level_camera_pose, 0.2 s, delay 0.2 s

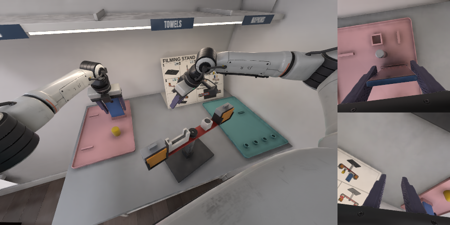R 35 370 434, -31 91 28, -68 -1 -74, 38. L -296 433 457, -8 97 23, 95 0 31, 82. Base. Head -25 45. Camera 1362, 0 71 71, 100 0 0
R509593358469591528432499426038 L426608364492597523595500531082 B500500500 E500500

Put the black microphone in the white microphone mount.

L426608364492597523595500531061
